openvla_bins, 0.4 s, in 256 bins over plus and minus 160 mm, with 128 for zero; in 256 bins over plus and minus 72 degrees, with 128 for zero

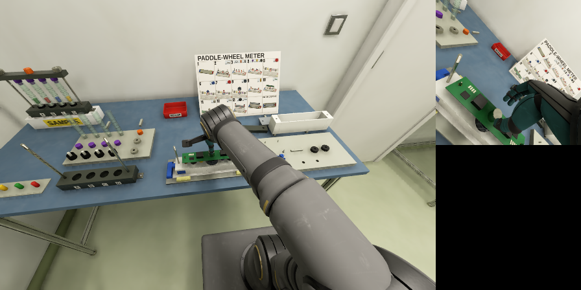R -24 4 553, 0 68 73, -12 -73 67, 36, tips 13 15 104, 20 63 106, 6 64 105. Base. Head -7 47. Camera 530, 0 -68 -73

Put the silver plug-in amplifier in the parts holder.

128 137 137 128 128 128 114 128 128 128 128 128 128 128 128 128 128 128 128 128 128
